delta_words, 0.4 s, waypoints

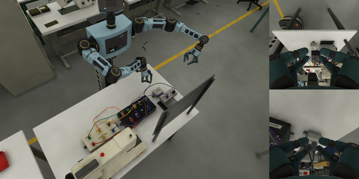R 192 1187 890, 40 89 -24, 45 3 89, 20, tips 19 -19 109, 19 18 108, -19 13 129, -19 -14 130. L 520 1052 1007, -39 87 -31, 61 -1 -79, 24, tips 19 20 109, 19 -20 109, -19 -21 131, -19 21 131. Base. Camera 1306, 5 83 56, 100 -6 0

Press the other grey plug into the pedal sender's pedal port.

R right 72 down 19 near 45 tipright 3 open 1t500500500i500500501m500485493r500516493 L right 0 close 1i500500500m500500499r500500500 B500500500
